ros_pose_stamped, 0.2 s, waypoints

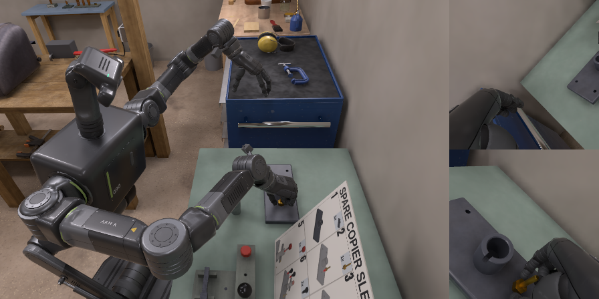R 569 129 854, -1 6 -100, 87 49 2, 12, tips 17 29 124, 15 66 125, 7 45 70, -10 42 61, -22 41 55. L 392 430 1059, 0 0 -100, -100 0 0, 96, tips 15 12 123, 21 -106 124, 4 -106 125, -13 -107 122, -28 -104 102. Base. Camera 644 -535 1617, -27 72 -64, 95 31 -6
right_pose: {position: {x: 0.5688, y: 0.1294, z: 0.8538}, orientation: {x: -0.506, y: -0.862, z: -0.022, w: 0.021}}
right_gripper: {position: 0.0117}
right_thumb: {thumb_x: 0.0170, thumb_y: 0.0290, thumb_z: 0.1240}
right_index: {index_x: 0.0150, index_y: 0.0661, index_z: 0.1248}
right_middle: {middle_x: 0.0066, middle_y: 0.0453, middle_z: 0.0696}
right_ring: {ring_x: -0.0102, ring_y: 0.0422, ring_z: 0.0611}
right_little: {little_x: -0.0215, little_y: 0.0407, little_z: 0.0553}
left_pose: {position: {x: 0.3924, y: 0.4298, z: 1.0586}, orientation: {x: 0.707, y: -0.707, z: 0.000, w: 0.001}}
left_gripper: {position: 0.0960}
left_thumb: {thumb_x: 0.0151, thumb_y: 0.0120, thumb_z: 0.1231}
left_index: {index_x: 0.0211, index_y: -0.1056, index_z: 0.1242}
left_middle: {middle_x: 0.0040, middle_y: -0.1062, middle_z: 0.1253}
left_ring: {ring_x: -0.0126, ring_y: -0.1069, ring_z: 0.1215}
left_little: {little_x: -0.0282, little_y: -0.1044, little_z: 0.1022}
base: {forward: 0.0000, left: 0.0000, turn_left: 0.000}

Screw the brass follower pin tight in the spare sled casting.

right_pose: {position: {x: 0.5690, y: 0.1292, z: 0.8540}, orientation: {x: -0.506, y: -0.862, z: -0.022, w: 0.021}}
right_gripper: {position: 0.0120}
right_thumb: {thumb_x: 0.0063, thumb_y: 0.0300, thumb_z: 0.1240}
right_index: {index_x: 0.0247, index_y: 0.0656, index_z: 0.1248}
right_middle: {middle_x: 0.0065, middle_y: 0.0452, middle_z: 0.0688}
right_ring: {ring_x: -0.0103, ring_y: 0.0421, ring_z: 0.0603}
right_little: {little_x: -0.0215, little_y: 0.0408, little_z: 0.0549}
left_pose: {position: {x: 0.3927, y: 0.4297, z: 1.0584}, orientation: {x: 0.707, y: -0.707, z: 0.000, w: 0.001}}
